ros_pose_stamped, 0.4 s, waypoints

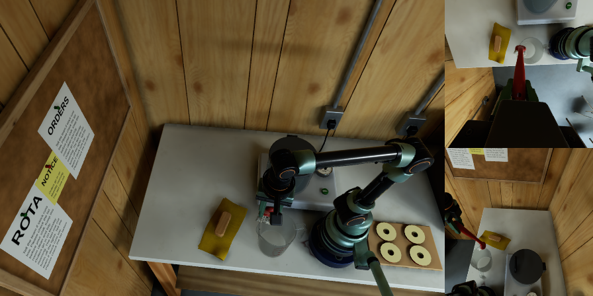R 276 80 362, 0 0 -100, -99 13 0, 24. Camera 365 428 1112, 5 -59 -81, -99 -10 1
pose: {position: {x: 0.2758, y: 0.0795, z: 0.3624}, orientation: {x: -0.658, y: 0.753, z: -0.001, w: 0.002}}
gripper: {position: 0.0242}

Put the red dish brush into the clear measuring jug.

pose: {position: {x: 0.2432, y: 0.0903, z: 0.3616}, orientation: {x: -0.610, y: 0.792, z: 0.000, w: 0.000}}
gripper: {position: 0.0205}
